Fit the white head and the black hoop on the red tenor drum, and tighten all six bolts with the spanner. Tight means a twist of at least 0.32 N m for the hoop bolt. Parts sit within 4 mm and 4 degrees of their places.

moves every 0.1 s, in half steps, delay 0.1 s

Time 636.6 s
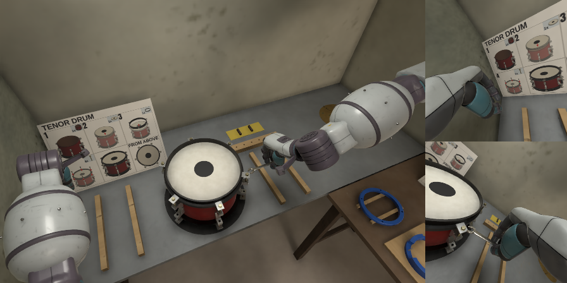C548 R548673373503599510461492592005t521545653i530570655m506570654e658582384 L374677352500600500577500436007t521455654i530429655m506428654e452624236

R501500498500500504500
R502500496501500507500
R503500497501500507500
R503500497501500507500
hold
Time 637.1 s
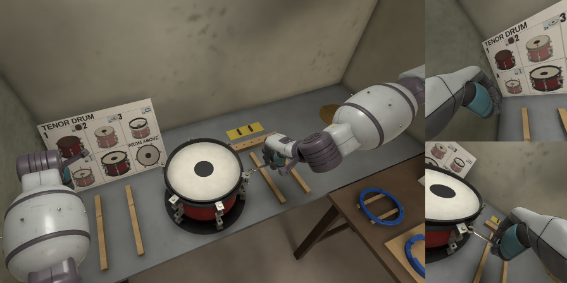C548 R548673372499599511461490592005t521545653i530570655m506570654e660583384 L374677352500600500577500436007t521455654i530429655m506428654e452624236

hold
hold
R497502501
R497502501
R496504500t500507498m500498500
R496502498
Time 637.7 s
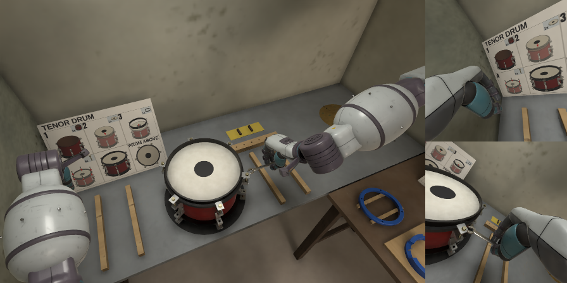C548 R548673372498599511461489592005t521545653i530570655m506570654e661583384 L374677352500600500577500436007t521455654i530429655m506428654e452624236

R495502496
R494500495
R492500494
R492500494
R492502494
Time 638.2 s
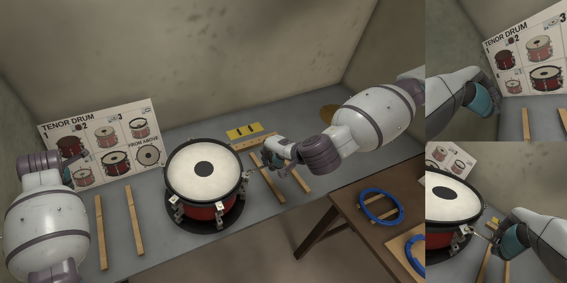C548 R547673371498599511461489592005t521545653i530570655m506571655e659584384 L374677352500600500577500436007t521455654i530429655m506428654e452624236

R492502494
R492500494
R494500495
hold
R499500497
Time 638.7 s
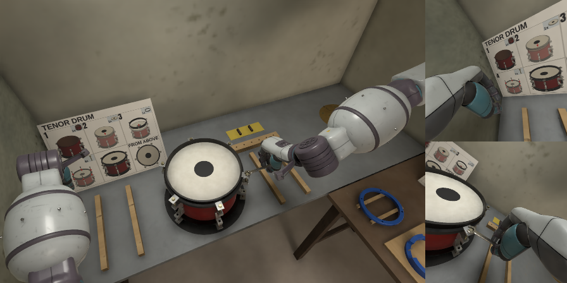C548 R545674370498599511461489592005t521545653i530570655m506571655e656584385 L374677352500600500577500436007t521455654i530429655m506428654e452624236

hold
hold
R499500502
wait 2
R500502500
R497502501
